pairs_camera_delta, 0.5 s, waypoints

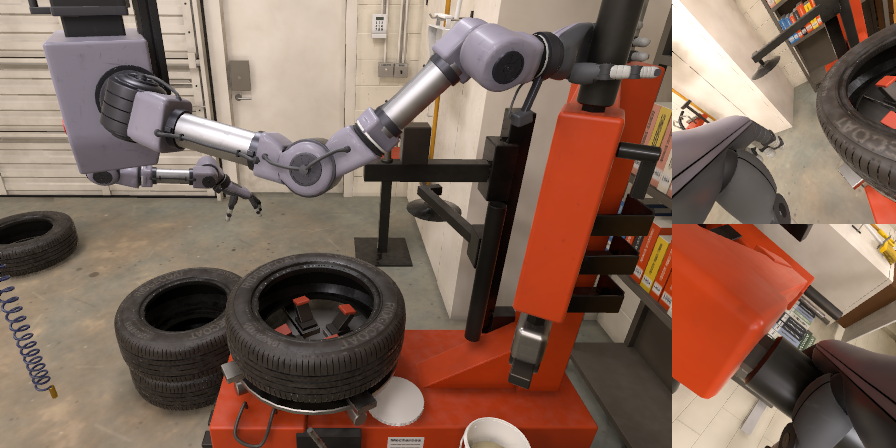R 438 -224 642, 93 17 -33, 37 -42 83, 78, tips 15 0 124, 25 93 125, 5 93 125, -15 94 122, -38 92 108. L -343 -31 1664, -1 88 47, -91 19 -38, 96, tips 15 12 123, 26 -105 124, 5 -106 125, -16 -106 122, -40 -102 103. Base. Camera 1732, 1 -89 -46

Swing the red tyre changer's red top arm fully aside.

R: position x=-71 y=-9 z=+22 rotation rx=+1.1 ry=-0.6 rz=+0.4 grip=+18 thumb thumb_x=+0 thumb_y=-12 thumb_z=-1 index index_x=+1 index_y=+8 index_z=+0 middle middle_x=+0 middle_y=+13 middle_z=+0 ring ring_x=-1 ring_y=+12 ring_z=+0 little little_x=-2 little_y=+9 little_z=-4 | L: position x=+0 y=+1 z=-1 rotation rx=-0.1 ry=+0.0 rz=+0.0 | base forward=+0 left=+0 turn_left=+0.0
